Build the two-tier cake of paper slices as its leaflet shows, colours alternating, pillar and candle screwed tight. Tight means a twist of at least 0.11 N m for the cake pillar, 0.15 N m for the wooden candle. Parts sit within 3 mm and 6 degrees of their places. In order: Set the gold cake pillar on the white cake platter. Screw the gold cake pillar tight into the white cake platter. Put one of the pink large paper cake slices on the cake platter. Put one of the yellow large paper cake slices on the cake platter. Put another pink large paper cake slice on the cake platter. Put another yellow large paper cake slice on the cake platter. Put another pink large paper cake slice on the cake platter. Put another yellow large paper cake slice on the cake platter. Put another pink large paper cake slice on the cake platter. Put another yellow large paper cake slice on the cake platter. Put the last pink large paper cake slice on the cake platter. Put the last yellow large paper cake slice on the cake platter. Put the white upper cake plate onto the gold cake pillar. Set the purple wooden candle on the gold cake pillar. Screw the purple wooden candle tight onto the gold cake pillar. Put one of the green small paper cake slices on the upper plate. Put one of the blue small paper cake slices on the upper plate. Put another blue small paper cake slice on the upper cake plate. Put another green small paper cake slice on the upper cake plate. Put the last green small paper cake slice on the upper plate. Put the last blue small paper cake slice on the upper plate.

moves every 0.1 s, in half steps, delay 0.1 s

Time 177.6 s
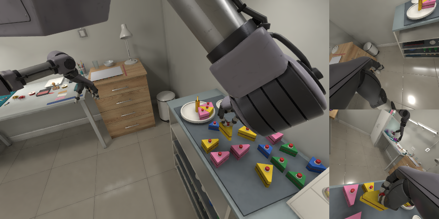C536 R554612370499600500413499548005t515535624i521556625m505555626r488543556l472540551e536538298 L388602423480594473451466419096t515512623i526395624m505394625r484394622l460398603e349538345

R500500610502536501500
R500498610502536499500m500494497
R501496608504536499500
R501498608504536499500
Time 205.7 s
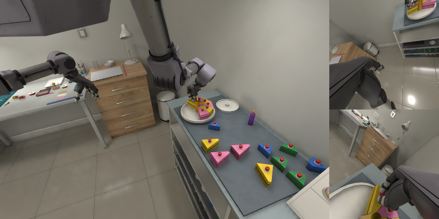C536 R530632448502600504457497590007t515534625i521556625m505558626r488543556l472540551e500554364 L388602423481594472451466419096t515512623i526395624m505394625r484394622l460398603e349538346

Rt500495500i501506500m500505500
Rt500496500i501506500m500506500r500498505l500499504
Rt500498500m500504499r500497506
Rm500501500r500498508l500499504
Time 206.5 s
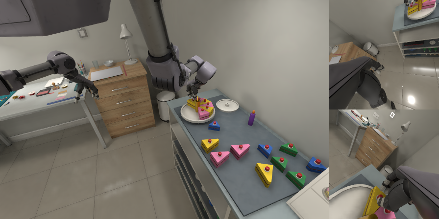C536 R530628449501600504456497590017t515531625i522563625m505563626r489540565l473538558e499555364 L388602423480594472451466419096t515512623i526395624m505394625r484394622l460398603e349538346

R507430454498474499500
R509442430500470500500l500500501
R513464410498468501500
R515484400498466501500
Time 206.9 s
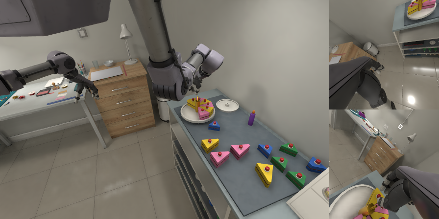C536 R532614437501600504440497580017t515531625i522563625m505563626r489540566l473537560e501557355 L388602423481594472451466419096t515512623i526395624m505394625r484394622l460398603e349538346

R514496396498466501500
R515502392498466501500
R517504393498468501500
R517504393498468501500
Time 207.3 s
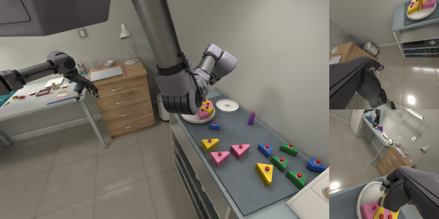C536 R535613414500600503422498562017t515531625i522563625m505563626r489540566l473538560e508559338 L388601423481594472451466419096t515512623i526395624m505394625r484394622l460398603e348538346

R515502394498466501500
R515502394498466501500
R514502392498468501500
R513502394499468502500
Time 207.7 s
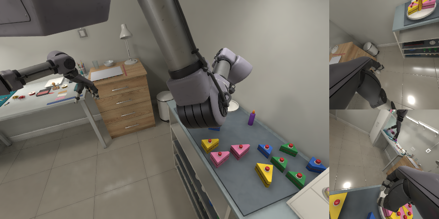C536 R538613391500600502409499541017t515531625i522563625m505563626r489540566l473538560e517555319 L388602423481594472451466419096t515512623i526395624m505394625r484394622l460398603e348538346

R515500394499468502500
R516500397498468499500
R514506398498468499500
R510518403498468501500
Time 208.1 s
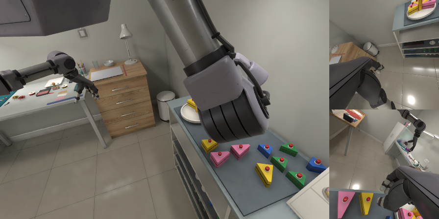C536 R541613368500600501402500518017t515531625i522563625m505563626r489540566l473538560e526546301 L388602423481594472451466419096t515512623i526395624m505394625r484394622l460398603e348538346

R510534418498470499500
R506552440498472499500
R504556464498476499500
R502550484498484499500
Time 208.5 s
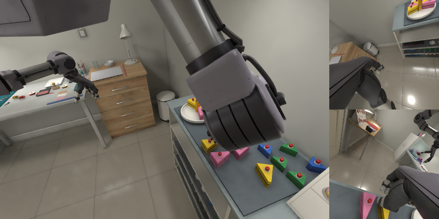C536 R543622351499600501400499496017t515531625i522563625m505563626r489540566l473538560e526543295 L388602423480594472451466419096t515512623i526395624m505394625r484394622l460398603e349538346

R504538495498490499500
R501524498498492499500
R500514500501496498500
R498510501
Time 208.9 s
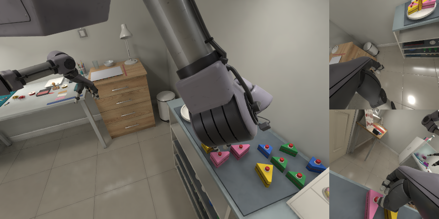C536 R544629350499600500401499488017t515531625i522563625m505563626r489540566l473538560e522548301 L388601423480594473451466419096t515512623i526395624m505394625r484394622l460398603e349538345

R498508499
hold
hold
hold
R501514502
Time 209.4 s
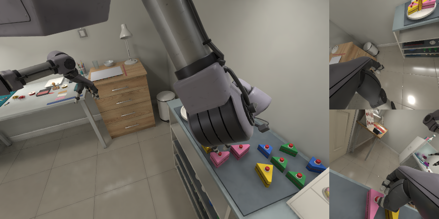C536 R543630350500600500401500488017t515531625i522563625m505563626r489540566l473538560e521549301 L388602423481594472451466419096t515512623i526395624m505394625r484394622l460398603e349538346

R501528502500498500500
R499530502
R500524500
R500516500
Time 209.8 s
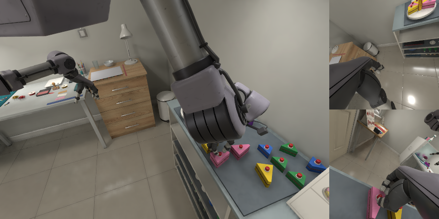C536 R543635350500600500401500487017t515531625i522563625m505563626r489540566l473538560e519551305 L388601423480594473451466419096t515512623i526395624m505394625r484394622l460398603e349538346

R499510502
hold
hold
hold
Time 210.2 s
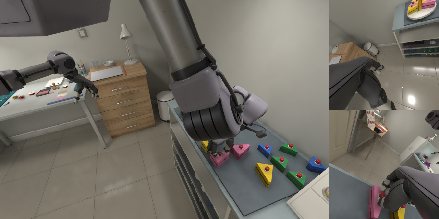C536 R543638350500600500401500487017t515531625i522563625m505563626r489540566l473538560e519552307 L388602423481594472451466419096t515512623i526395624m505394625r484394622l460398603e349538346

Rt500504500i500497500m500496500
Rt500505500i500495500m500495500
Rt500505500m500494500
Rt500505500i500495500m500494500
Rt499500500i500495500m500494500
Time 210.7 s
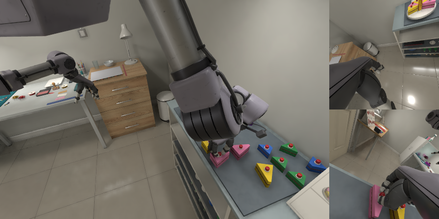C536 R544638350500600500401500487009t515535625i521559625m505558626r489540566l473538560e519552307 L388602423481594472451466419096t515512623i526395624m505394625r484394622l460398603e349538346

Rt500502499i500499500m500498499
Rt500508497i500499499m500498498l500500499
Rt501514496i500498498m500497497r500500497l500500497
Rt501511497
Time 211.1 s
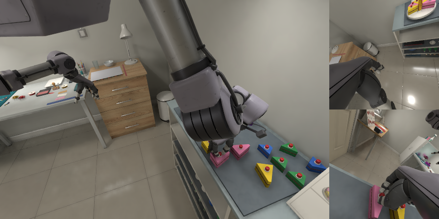C536 R543638350500600500401500487007t515534625i521557626m505556626r489540566l473538560e519552307 L388602423480594472451466419096t515512623i526395624m505394625r484394622l460398603e349538346

Rt501509498i500496499m500495498r500500497
Rr500500497l500500498
Rl500500498
Rr500500497l500500498
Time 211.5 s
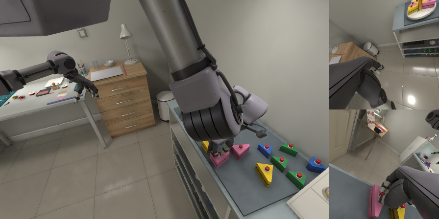C536 R544637350500600500401500487006t515536625i521558625m505557626r489540562l473538557e519552307 L388602423481594472451466419096t515512623i526395624m505394625r484394622l460398603e349538346

R500490500t501509497m500494497r500501497l500500498
R500474500
R503450503500508500500r500501498l500501498
R504424509499520502500t501509497i500495498r500501498l500501498
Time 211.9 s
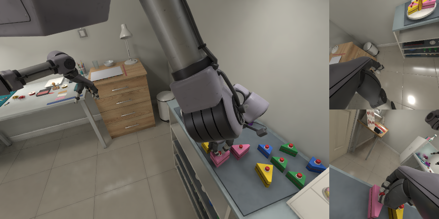C536 R544635350500600500401500487005t515536625i521558626m505556625r488541558l473538554e519551305 L388602423481594472451466419096t515512623i526395624m505394625r484394622l460398603e349538346

R500410523501530502500t501510497
R490412543501534502500t501511497i500494498r500501499l500501498
R480426565501536504500t501512496m500494497r500501499
R474448584501534504500l500501499
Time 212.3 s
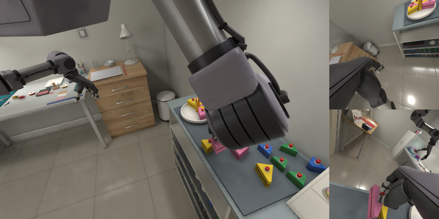C536 R543617356500600500400500507005t515536624i521557625m505556625r488542556l473539552e528541294 L388602423481594472451466419096t515512623i526395624m505394625r484394622l460398603e349538346

R473468596503534503500t501511496
R475486599503534503500
R476496601501536502500
R475500605501536502500
